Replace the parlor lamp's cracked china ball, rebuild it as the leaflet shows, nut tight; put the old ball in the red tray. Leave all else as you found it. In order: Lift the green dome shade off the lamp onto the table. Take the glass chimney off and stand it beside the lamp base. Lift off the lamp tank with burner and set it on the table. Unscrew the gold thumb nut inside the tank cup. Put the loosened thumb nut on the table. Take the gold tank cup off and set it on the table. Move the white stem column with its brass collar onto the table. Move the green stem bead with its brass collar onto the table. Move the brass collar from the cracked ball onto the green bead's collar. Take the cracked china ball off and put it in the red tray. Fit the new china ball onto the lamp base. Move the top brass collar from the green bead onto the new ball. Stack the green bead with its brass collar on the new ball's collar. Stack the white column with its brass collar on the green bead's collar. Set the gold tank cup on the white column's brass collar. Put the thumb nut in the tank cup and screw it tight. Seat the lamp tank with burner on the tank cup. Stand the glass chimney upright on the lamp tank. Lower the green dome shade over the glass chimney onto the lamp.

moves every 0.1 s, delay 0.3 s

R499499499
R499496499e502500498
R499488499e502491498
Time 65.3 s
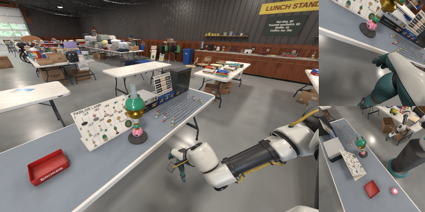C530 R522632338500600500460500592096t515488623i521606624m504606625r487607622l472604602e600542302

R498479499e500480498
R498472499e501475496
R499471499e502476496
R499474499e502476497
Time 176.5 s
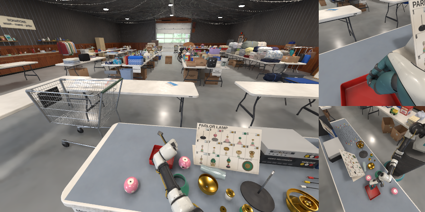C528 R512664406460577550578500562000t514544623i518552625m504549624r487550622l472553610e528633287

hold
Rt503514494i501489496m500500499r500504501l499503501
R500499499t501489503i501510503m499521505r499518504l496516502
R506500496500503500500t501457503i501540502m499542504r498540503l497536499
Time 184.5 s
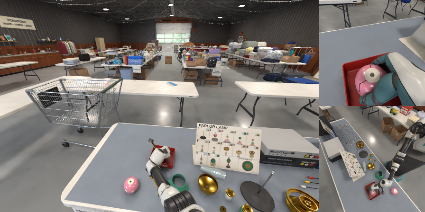C528 R501686408467585541578500562076t515503625i521595627m504594625r488591621l472593608e518625297

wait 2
Rt500510500i499496500m500495500r500499500
R500498498t499500500i499500500m500499500r500499500
Rt500498500i500502500m500502500r500502500l500502499
R500495498t500496500i500504500m500504500r500505500l500504498
R499486499t500492500i500506499m500510500r500513500l500509496
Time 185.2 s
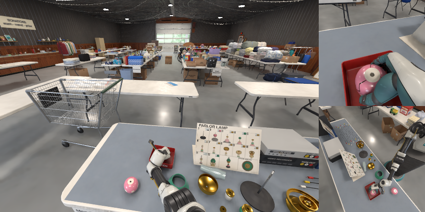C528 R501688408467585542578500562077t515503625i521595627m504594625r488591621l472593608e518624299

R499476499t500492499i500506498m500508500
R499464499t500494499i500502499r500506500
R499458498i500501500
R497462495500497500500i500503499
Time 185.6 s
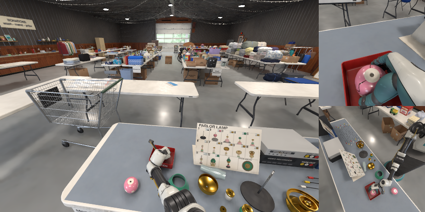C528 R501686408467585541578500562088t515497625i521600626m504599625r487598622l472597606e518625298

R494474492500493500500m500499500
R491487486500488501500
R488494483500484501500
R486498479500481502500l500501500
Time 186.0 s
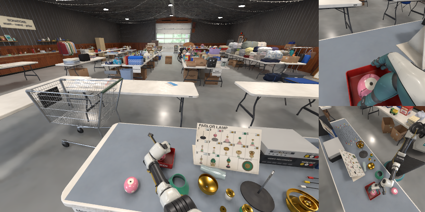C528 R501672408466585541578500563096t515491624i521600626m504604625r487604622l472602604e518627294

R484498479500481502500
R484498478500480502500
R483498478501480502500
R484499479501480502500
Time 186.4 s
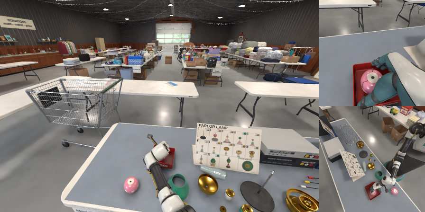C528 R496670401458584533564501577096t515491624i521600626m504603625r487604622l472602604e521632288

R484499479500480502500
R484499479500480502500
R484498479500480502500
R484499478500480502500
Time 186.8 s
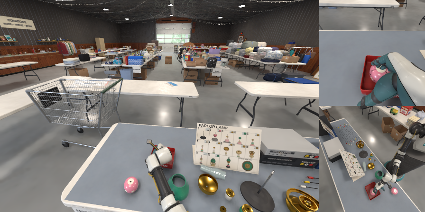C528 R490670393448583521541502591096t515491624i521600626m504603625r487604622l473601604e523636281

R484499479500480502500
R484501479500480502500
R483502479500480503500
R483503479500481503500
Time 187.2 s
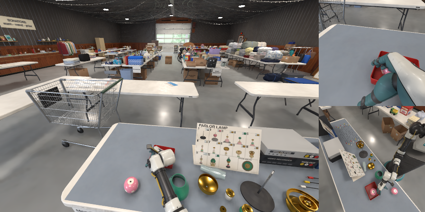C528 R483670384442581507515503599096t515491624i521600626m504603625r487604622l473601604e526637279

R483504479500480502500
R483504479500480502500
R483504480500480502500
R483504480500480502500
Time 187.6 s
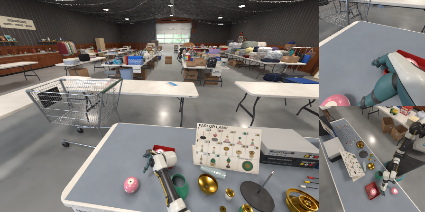C528 R476671376440580491488503599096t515491624i521600626m504603625r487604622l473601604e528638278

R483504480500481502500
R483504479500481502500
R484504480500482502500
R487502485500485502500
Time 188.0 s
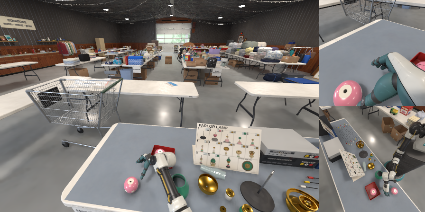C528 R470673368443578475462502592096t515491624i521600626m504603625r487604622l473601604e529637280

R491502489500490501500
R495500494500495500500
R498499496500498500500
hold
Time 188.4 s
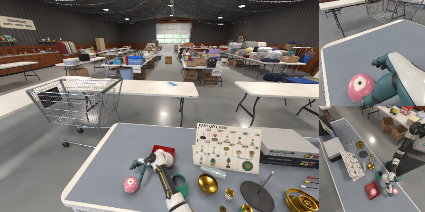C528 R464675360449577462441501581096t515491624i521600626m504603625r487604622l473601604e527636283

hold
hold
R497506497t500497499i500506498m500503500r500503500l499504498
R494514495
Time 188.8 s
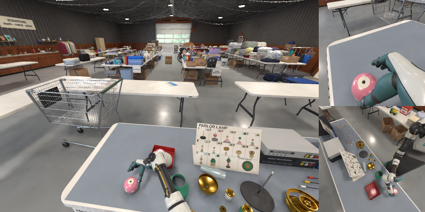C528 R463676358450577459437500578096t515491624i521600626m504603625r487604622l473601604e526635283

R491522492m500503500
R490525491
R490523492
R492518493
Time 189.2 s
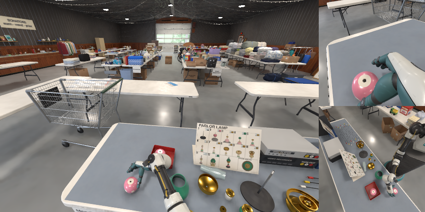C528 R462679357450577459437500578096t515489623i521603625m504606625r487606622l472604602e525636283

R496509496
hold
hold
hold
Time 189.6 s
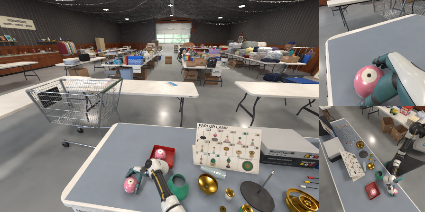C528 R459688355450576459437500578096t515488623i521604625m504606625r487607622l472605602e523635282

R499499499
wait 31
Rt500509501i500495500m500495500r500495500l501497502
hold
Rt500508501i500497500m500495500r500495500l500497502
Rt500506500i501506498m500495500r500495500l500497501
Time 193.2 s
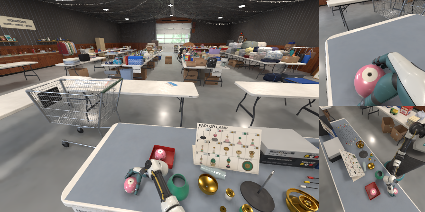C528 R459689355450577459437500578096t515488623i521604625m504606625r487607622l472605602e523635282

Rt500506500m500495500r500495500l500497502
Rt500501500m500495500r500495500l500495502
Rm500495500r500495500l500495502
Rt500498500m500495500r500495500l500498501
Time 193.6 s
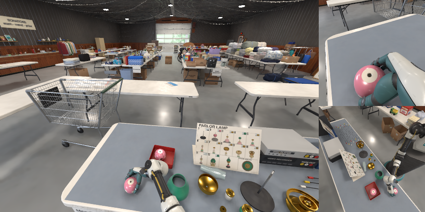C528 R459689355450577459437500578086t515498624i521597627m504600625r487600622l472600605e523635282

Rm500495500r500495500l500493502
Rt500503500i500504499m500499500r500501500l500493502
Rt500513501i500499500m500498500r500502500l500502499
Rt501522501i499494502m500496500
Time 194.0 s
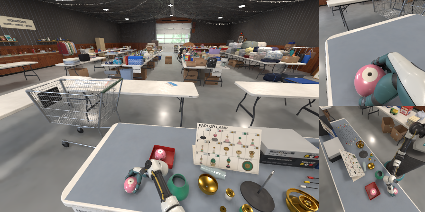C528 R459689355450577459437500578083t515499624i521599626m504594625r487594622l472594607e523635282

Rt501524500i499490502m500493500
Rm500488500l500501500
Rt500520499i500491502m500486499r500499500l500499501
hold
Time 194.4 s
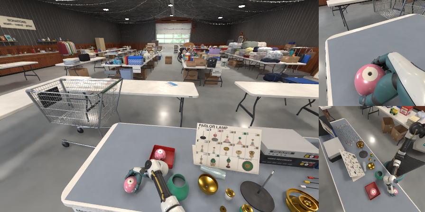C528 R459689355450577459437500578078t515504625i521598626m504595625r487593622l472593607e523635282

hold
R500489499r500499500
R501478499500501500500
R508465502501504500500
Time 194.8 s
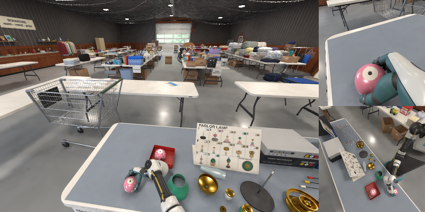C528 R458689355450577460437500578077t516504625i521598627m504595625r487593622l472594607e523635282

R518459506501507500500
R531462511500512500500
R541468515500517500500
R546473517500519500500
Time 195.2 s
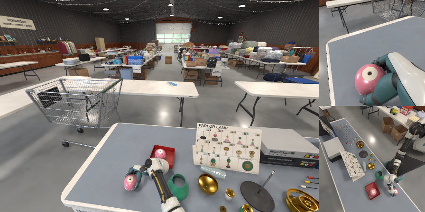C528 R460682355449577461439500579077t515504625i521597627m503594625r487593621l472594608e524636279

R546473518500519500500
R546474517500519501500
R547474517500520500500
R546474517500520500500t499521499i500493501m501488500
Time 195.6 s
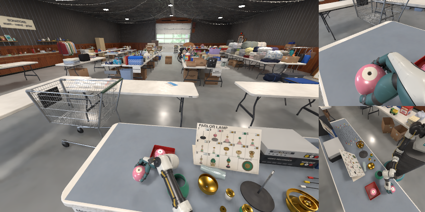C528 R474670361443577472457500590077t515504625i521597627m503594625r487593621l472594608e535639276

R546473518500519500500
R546473517500519500500
R545474517500519500500t501521499m501487499r500496500
R546474517500520500500
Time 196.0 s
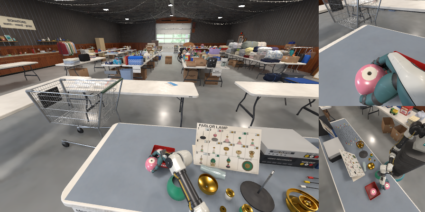C528 R490661368437577486479500598077t515504625i521597627m503594625r487593621l472594608e549639274

R545474517500520500500
R545473517501519500500
R544474518501519500500r500498500
R544474518500519500500
